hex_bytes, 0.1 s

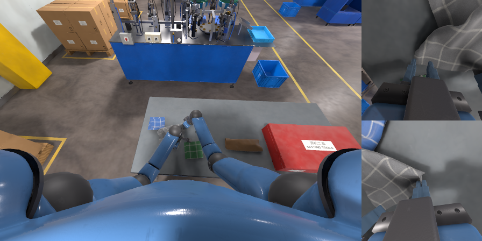R 37 844 471, -27 95 18, 70 7 71, 2. L -30 846 314, 0 100 0, 36 0 93, 30. Base. Head 0 58. Camera 1682, 0 85 53, 100 0 0

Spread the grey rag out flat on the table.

7FC7EC803800800800FFF7F880983B800800800AE4800800800800800
